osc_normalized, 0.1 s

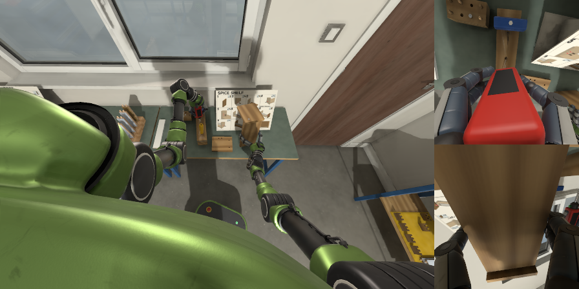R 664 36 130, 74 68 1, -68 74 0, 116, tips 0 -69 146, 12 64 147, -12 64 148. L 623 387 218, 9 4 -100, 48 -88 1, 35, tips 0 25 144, 12 -28 146, -12 -25 146. Base. Camera 94 27 955, 43 19 -88, 40 -92 0

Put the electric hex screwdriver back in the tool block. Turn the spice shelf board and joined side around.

[0.000, 0.000, 0.000, 0.000, 0.000, 0.000, -0.60, 0.000, 0.000, 0.000, 0.000, 0.000, 0.000, 0.000, 0.000, 0.000, 0.011, 0.008, -0.007, 0.000, 0.000, 0.000, 0.68, 0.000, 0.000, 0.000, 0.000, 0.000, 0.000, 0.000, 0.000, 0.000, 0.000, 0.000, 0.000]
